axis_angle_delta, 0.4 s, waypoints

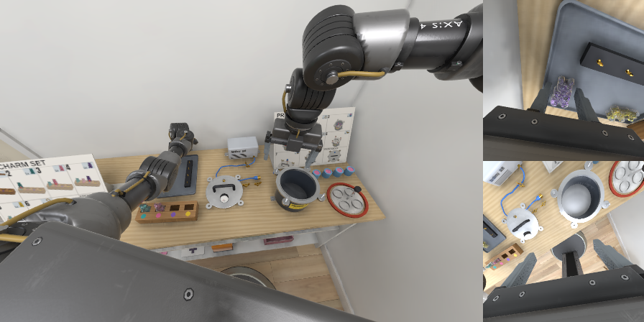R 456 -34 1134, 0 0 -100, 0 -100 0, 110. L 604 515 805, -15 30 -94, -90 -44 0, 44. Base. Camera 125 19 1493, 62 16 -77, 25 -97 0

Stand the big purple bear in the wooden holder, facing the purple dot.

right position: 0.0 0.0 0.0; rotation: -0.16 -0.99 0.03 0.1
left position: 0.0 0.0 -1.0; rotation: 0.51 -0.80 -0.33 0.1
base: 0.0 0.0 0.0
